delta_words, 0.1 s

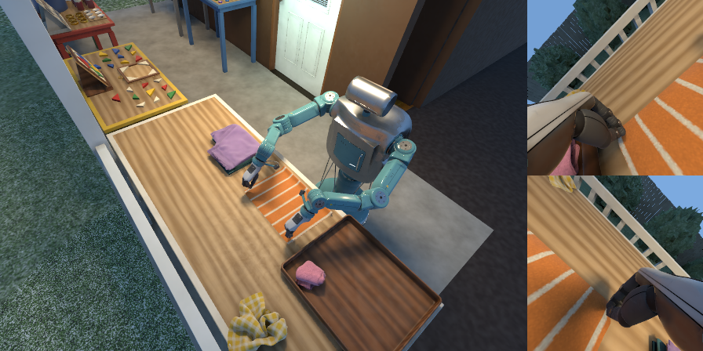R -23 1124 856, 2 100 2, -80 3 -60, 0, tips 14 43 123, 19 51 125, 4 50 123. L 169 1123 597, 3 100 2, 80 -3 60, 0, tips 12 -50 121, 21 -46 123, 4 -54 126. Base. Camera 1970, 3 77 64, 100 -4 0

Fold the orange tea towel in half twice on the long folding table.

R right 2 down 10 near 6 tipaway 2 tipright 3 open 25t501484502i502516501m500517502 L left 3 down 10 tipaway 2 tipright 3 open 22t503523503i501483502m500487501 B500500500
